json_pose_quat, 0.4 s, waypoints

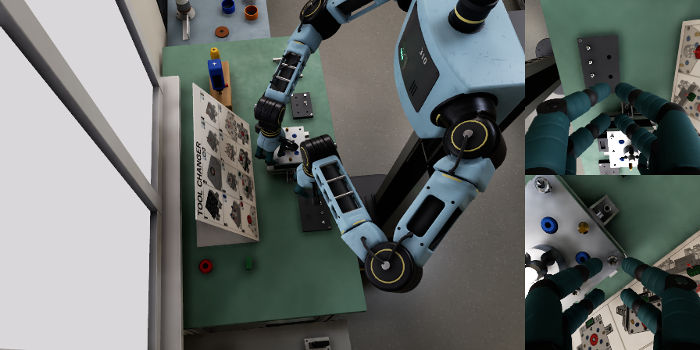R 433 -16 937, -1 8 -100, 63 77 6, 18, tips 19 -17 131, 19 17 132, -19 16 131, -19 -16 131. L 340 147 1033, 0 0 -100, 100 -7 0, 3, tips 19 10 131, 19 -10 131, -19 -9 131, -19 10 131. Base. Camera 482 577 2106, -1 -41 -91, -100 8 -2
{"right": {"position": [0.433, -0.016, 0.937], "rotation": [0.020, -0.336, -0.941, -0.037], "gripper": 0.018, "thumb": [0.019, -0.017, 0.131], "index": [0.019, 0.017, 0.132], "middle": [-0.019, 0.016, 0.131], "ring": [-0.019, -0.016, 0.131]}, "left": {"position": [0.340, 0.147, 1.033], "rotation": [0.001, -0.730, -0.683, -0.002], "gripper": 0.003, "thumb": [0.019, 0.010, 0.131], "index": [0.019, -0.010, 0.131], "middle": [-0.019, -0.009, 0.131], "ring": [-0.019, 0.010, 0.131]}, "base": [0.000, 0.000, 0.000]}

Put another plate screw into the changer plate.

{"right": {"position": [0.421, -0.035, 0.977]}, "left": {"position": [0.341, 0.146, 1.034], "rotation": [0.002, -0.729, -0.684, -0.002]}}
